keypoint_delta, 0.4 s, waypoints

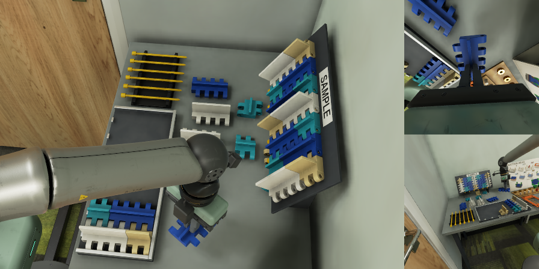R -18 772 279, -10 99 -13, 75 -1 -66, 5. Base. Camera 1695, 0 84 54, 100 0 0

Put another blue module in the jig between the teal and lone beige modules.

R414488542499499517477499513 B500500500
